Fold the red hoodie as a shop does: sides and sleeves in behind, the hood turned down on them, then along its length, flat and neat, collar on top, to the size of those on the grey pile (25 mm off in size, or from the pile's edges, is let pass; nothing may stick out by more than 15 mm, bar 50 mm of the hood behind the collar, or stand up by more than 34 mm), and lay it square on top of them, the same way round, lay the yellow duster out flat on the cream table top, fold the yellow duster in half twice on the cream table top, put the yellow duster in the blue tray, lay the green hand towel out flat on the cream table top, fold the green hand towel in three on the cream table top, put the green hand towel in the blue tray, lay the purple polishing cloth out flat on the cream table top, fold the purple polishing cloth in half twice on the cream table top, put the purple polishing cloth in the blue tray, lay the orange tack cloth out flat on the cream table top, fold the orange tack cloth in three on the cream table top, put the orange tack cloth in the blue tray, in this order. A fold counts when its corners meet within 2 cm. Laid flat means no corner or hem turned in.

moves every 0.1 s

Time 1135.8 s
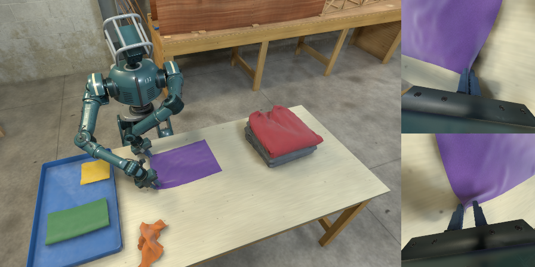C544 R443781434542590513585456528022e355723463 L427782487537593508412537470002e468689495

R490502495498500506500
R489502496498501506500
R488501495498501507500
R488499495498500507500
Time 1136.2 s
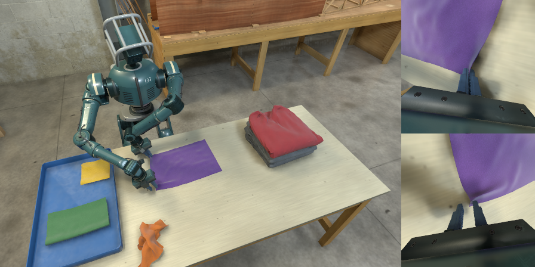C544 R439781432534593510589464529022e355721463 L427782487537593508412537470002e468689495

R489499496498500506500
R490497496498500506504
R493488498498500506500
R498478500499500505500
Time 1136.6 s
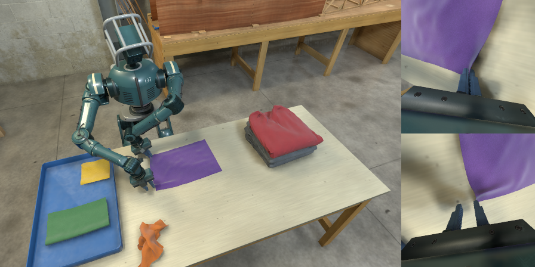C544 R435778430525597507592474530026e355717461 L427782487537593508412537470002e468689495

R499474500499500504500
R500475501499499504500
R500485500
R501495500500500501500
